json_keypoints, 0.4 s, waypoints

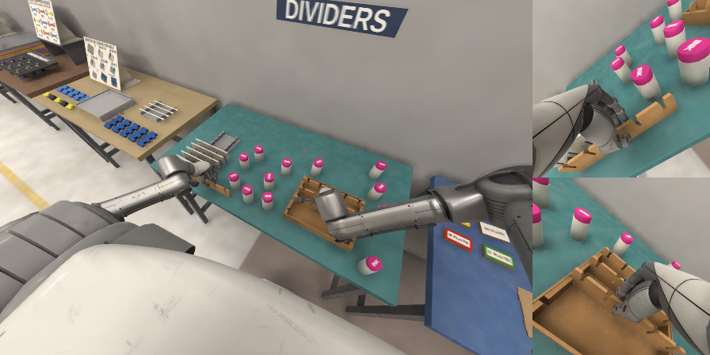R 520 -27 66, -4 0 -100, 100 -3 -4, 1, tips 17 43 134, 25 61 135, 6 60 133, -11 44 71. L 451 466 53, 0 0 -100, -100 9 0, 22, tips 15 -32 134, 26 -69 135, 7 -69 135, -11 -43 71. Base. Camera 123 32 735, 54 24 -81, 41 -91 0
{"right": {"points": [525.6, -26.5, 185.9, 509.8, -26.3, 66.4, 531.1, -27.0, 65.5], "thumb": [17.3, 43.0, 134.5], "index": [25.4, 61.1, 135.0], "middle": [6.0, 59.8, 133.4], "ring": [-10.6, 43.8, 71.3]}, "left": {"points": [451.9, 466.0, 173.3, 430.7, 468.0, 53.4, 472.2, 464.2, 53.2], "thumb": [15.4, -31.6, 134.0], "index": [25.5, -69.5, 135.3], "middle": [6.9, -69.4, 134.9], "ring": [-10.7, -43.3, 71.4]}, "base": [0.0, 0.0, 0.000]}

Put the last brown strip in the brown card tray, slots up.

{"right": {"points": [525.2, -26.6, 177.9, 510.5, -26.4, 58.4, 530.5, -26.9, 57.6], "thumb": [19.2, 54.9, 130.2], "index": [24.4, 56.1, 133.3], "middle": [6.4, 55.6, 131.6], "ring": [-11.4, 43.5, 71.5]}, "left": {"points": [451.4, 466.4, 173.3, 430.7, 468.0, 53.3, 472.1, 464.2, 53.3], "thumb": [15.9, -32.0, 134.1], "index": [25.5, -69.0, 135.3], "middle": [6.8, -69.5, 134.9], "ring": [-10.3, -43.1, 71.5]}, "base": [-0.4, -0.2, -0.001]}
